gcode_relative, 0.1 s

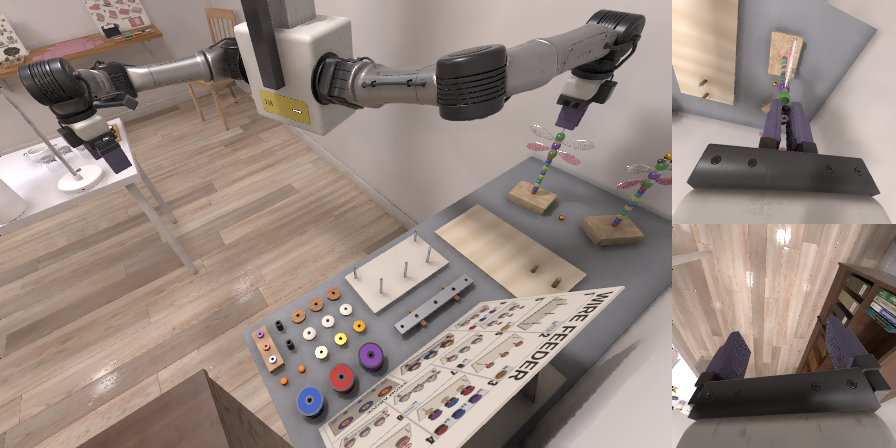R 559 -81 1087, 0 0 -100, 0 100 0, 94. L -123 714 1049, 0 0 -100, -98 19 0, 11. Base. Camera 693 727 1450, -50 -48 -72, -61 79 -10

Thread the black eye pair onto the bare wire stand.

T2 G91 G1 X0.0 Y0.0 Z-2.8 A0.0 B0.0 C0.0 S8.4
